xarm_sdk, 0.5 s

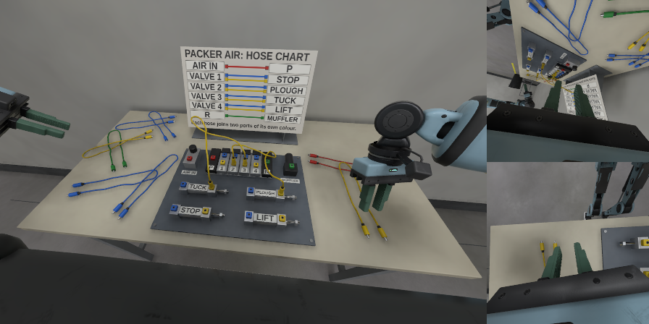R 381 -291 145, -47 -7 -88, -17 99 1, 25. L 469 516 252, 25 -70 -67, 94 34 0, 25. Base. Head 5 50. Camera 174 7 523, 64 6 -76, 9 -100 0
right.set_servo_cartesian([381.3, -290.9, 145.5, 179.6, -28.4, -170.2])
right.set_gripper_position(193)
left.set_servo_cartesian([469.0, 516.0, 252.5, 179.9, 48.0, 109.5])
left.set_gripper_position(195)
base.move(0.0, 0.0, 0.0)
head.move(5.4, 49.9)

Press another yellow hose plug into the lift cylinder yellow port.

right.set_servo_cartesian([375.2, -343.9, 80.2, 179.9, -40.3, -179.1])
left.set_servo_cartesian([469.0, 516.0, 252.3, 179.9, 48.0, 109.6])
